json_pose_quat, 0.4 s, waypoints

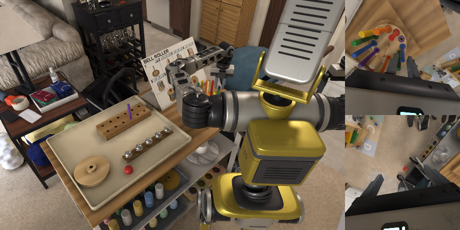R 298 -358 294, 0 0 -100, 0 100 0, 110. L 519 65 162, 0 0 -100, -12 -99 0, 25. Base. Camera -483 281 858, 74 2 -67, 3 -100 0
{"right": {"position": [0.298, -0.358, 0.294], "rotation": [0.000, 0.000, -1.000, 0.000], "gripper": 0.110}, "left": {"position": [0.519, 0.065, 0.162], "rotation": [0.000, -0.998, 0.058, -0.001], "gripper": 0.025}, "base": [0.000, 0.000, 0.000]}

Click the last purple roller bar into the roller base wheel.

{"left": {"position": [0.514, 0.084, 0.218], "rotation": [-0.001, -0.996, 0.087, 0.002]}}
